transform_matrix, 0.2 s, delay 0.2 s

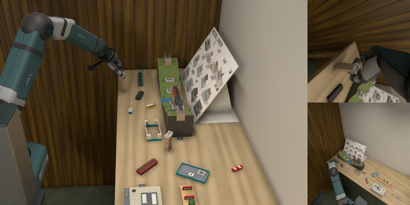R 648 -332 98, 7 -53 -85, 99 12 0, 29, tips 15 16 124, 15 77 125, 6 44 75. Base. Camera -818 -454 867, 84 -2 -54, -1 -100 1
matrix: -0.102 0.993 0.067 0.648 0.840 0.122 -0.529 -0.332 -0.534 0.002 -0.846 0.098; gripper: 0.029; thumb: 0.015 0.016 0.124; index: 0.015 0.077 0.125; middle: 0.006 0.044 0.075
base: 0.000 0.000 0.000

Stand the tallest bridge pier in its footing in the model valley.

matrix: -0.103 0.992 0.068 0.648 0.840 0.123 -0.529 -0.332 -0.533 0.002 -0.846 0.098; gripper: 0.020; thumb: 0.015 0.023 0.124; index: 0.015 0.070 0.125
